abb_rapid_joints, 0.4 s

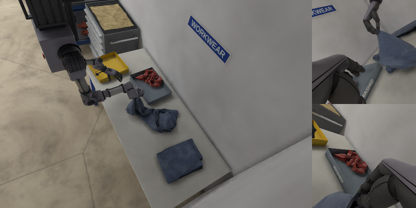R joints 1 0 91 31 -55 -44, 493 -188 1045, 14 10 -98, 81 56 18, 0, tips 13 38 125, 21 50 125, 5 51 126, -11 47 122, -28 48 109. L joints -11 -4 86 60 -40 -80, 401 92 973, 32 -28 -91, -68 60 -42, 96, tips 15 12 123, 26 -105 124, 5 -106 125, -16 -106 122, -40 -102 103. Torso joints 789. Base. Camera -58 -1071 2415, 39 43 -81, 86 -48 16
T_ROB_R: MoveAbsJ [1.3,0.4,91.0,31.2,-55.1,-44.1], vmax, fine, tool0;
T_ROB_R: g_MoveTo 0.0;
T_ROB_R: Set_thumb [13.2,38.2,125.0];
T_ROB_R: Set_index [20.6,49.5,125.4];
T_ROB_R: Set_middle [5.0,50.7,125.8];
T_ROB_R: Set_ring [-10.7,46.7,121.8];
T_ROB_R: Set_little [-28.3,48.1,109.1];
T_ROB_L: MoveAbsJ [-11.3,-4.3,86.5,59.6,-40.5,-79.9], vmax, fine, tool0;
T_ROB_L: g_MoveTo 96.0;
T_ROB_L: Set_thumb [15.0,12.0,123.1];
T_ROB_L: Set_index [25.9,-105.4,124.4];
T_ROB_L: Set_middle [5.0,-106.2,125.3];
T_ROB_L: Set_ring [-16.1,-106.4,121.7];
T_ROB_L: Set_little [-39.7,-102.0,103.2];
Set_torso [789.0];
Set_base [0.0,0.0,0.0];

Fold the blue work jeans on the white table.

T_ROB_R: MoveAbsJ [1.3,0.2,90.8,31.0,-54.9,-44.2], vmax, fine, tool0;
T_ROB_R: g_MoveTo 0.3;
T_ROB_R: Set_thumb [20.3,77.1,104.6];
T_ROB_R: Set_index [18.6,27.0,114.5];
T_ROB_R: Set_middle [5.0,39.4,119.5];
T_ROB_R: Set_ring [-11.1,46.5,121.7];
T_ROB_R: Set_little [-28.3,48.0,109.1];
T_ROB_L: MoveAbsJ [-11.3,-4.3,86.4,59.6,-40.5,-79.9], vmax, fine, tool0;
T_ROB_L: Set_thumb [15.0,11.9,123.1];
Set_base [0.0,0.1,0.0];
